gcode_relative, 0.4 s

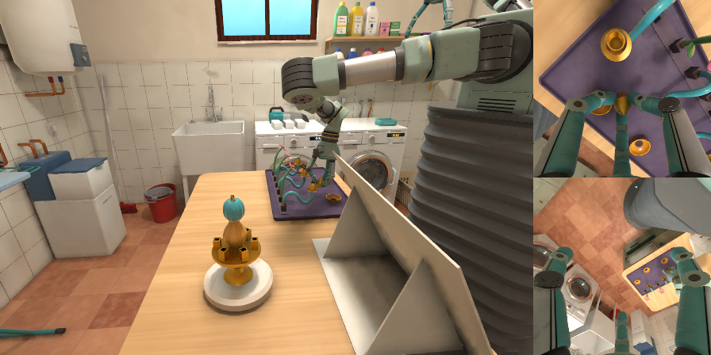R 362 -126 570, 0 0 -100, 0 100 0, 142, tips 0 -82 147, 71 41 147, -71 41 147. L 398 311 79, -2 19 -98, 56 81 15, 19, tips 0 17 145, 14 -9 145, -16 -10 145. Base. Camera -266 885 452, 82 -44 -38, -48 -88 -2

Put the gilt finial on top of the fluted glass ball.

T1 G91 G1 X0.0 Y-0.9 Z-0.1
T2 G91 G1 X-33.1 Y43.5 Z58.1 A-0.9 B-2.1 C15.5 S4.5
T2 M100 (index) 0.7 1.0 0.7
T2 M100 (middle) -0.8 1.0 -0.1
